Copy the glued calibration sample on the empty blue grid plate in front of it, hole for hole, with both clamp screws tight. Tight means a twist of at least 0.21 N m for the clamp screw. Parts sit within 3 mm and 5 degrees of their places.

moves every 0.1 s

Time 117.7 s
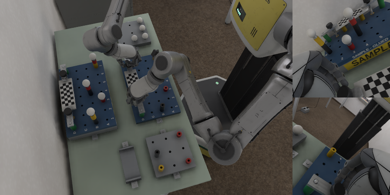C562 R480713405500600499597500522025t515529634i526572636m507569635r489543571e493648472 L492713362500600500590500543026t515473634i526430636m507431636r489456571e566689305

R501499501501508501500t501514497i499490498m500494498r500500497 L501499501500508501500t501493499i499507499m500503499
R501499501500522500500t501516495i498489497m500492497 L501499501500522501500t501489498i499508498m500504498r500500497
R501499501500538500500t501515495r500500497 L501499500500538500500t501488498i499508498m500505498e515476464
R501499501499551500500t501516495i498489497r500500497e505505544 L501499500500551499500t501487497i499509498r500500497
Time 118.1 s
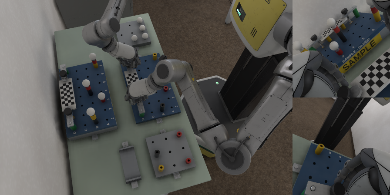C562 R480713405499600501598501482021t515531634i526570635m507567634r489543568e493649479 L492713362500600499600500503023t515471634i526432636m507432635r489456568e570684297

R501499502499557500500t501517495m499494498r500500497 L502499501501558500500t501486496i498509497m500506497r500500497
R501499502499559500500t501517496m499495499r500500497 L502499500502559500500t501484496i498511497r500500497
R501499502499559500500t501517496r500501497e514500552 L502499500502558500500t501484495m499507497r500500497
R501499502498557500500t501517495r500501497 L502499500501556500500t501485496r500499497
